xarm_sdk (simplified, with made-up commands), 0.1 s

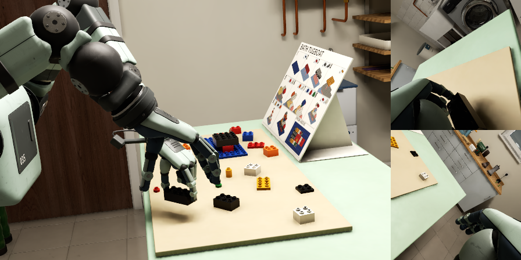R 464 -372 213, 0 0 -100, 98 21 0, 81, tips 13 -10 103, 18 89 104, 3 89 105, -11 90 102. L 451 -56 63, 0 0 -100, -77 63 0, 39, tips 13 -4 105, 12 -74 105, 5 -37 57, -8 -34 51. Base. Camera 496 -1109 490, 0 96 -27, 100 -2 -8
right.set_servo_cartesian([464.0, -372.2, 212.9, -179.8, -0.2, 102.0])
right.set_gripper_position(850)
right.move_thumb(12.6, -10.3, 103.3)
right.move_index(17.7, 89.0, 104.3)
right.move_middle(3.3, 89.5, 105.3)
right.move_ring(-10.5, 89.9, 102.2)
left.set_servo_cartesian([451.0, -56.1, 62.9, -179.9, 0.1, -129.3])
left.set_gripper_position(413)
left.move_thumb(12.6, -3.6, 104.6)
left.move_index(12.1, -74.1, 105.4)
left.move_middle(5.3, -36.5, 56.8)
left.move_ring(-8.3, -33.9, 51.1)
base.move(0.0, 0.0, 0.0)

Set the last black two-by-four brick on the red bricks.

right.set_servo_cartesian([463.1, -371.9, 213.5, -179.9, -0.2, 102.0])
left.set_servo_cartesian([449.4, -55.8, 73.5, -180.0, 0.1, -129.4])
left.set_gripper_position(254)
left.move_thumb(13.6, -23.5, 103.6)
left.move_index(13.6, -54.4, 104.3)
left.move_middle(5.3, -36.5, 55.4)
left.move_ring(-8.3, -33.9, 50.3)
base.move(0.0, 0.1, 0.0)
